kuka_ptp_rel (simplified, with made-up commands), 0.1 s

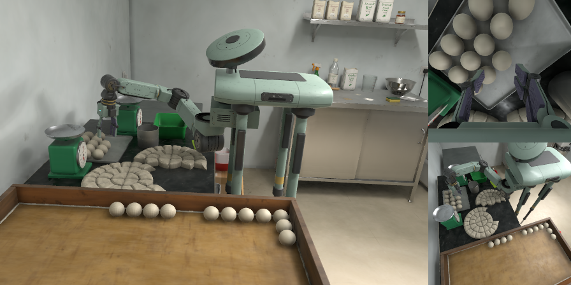R joints 67 103 -72 100 -78 100 81, 718 -126 91, 12 -2 -99, -69 -72 -7, 60. Torso joints 618. Base. Camera 216 1521 717, -1 -93 -36, -100 -1 6

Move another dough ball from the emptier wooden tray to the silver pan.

PTP_REL {A1 -0.13, A2 1.25, A3 1.97, A4 2.28, A5 2.16, A6 0.87, A7 1.30}
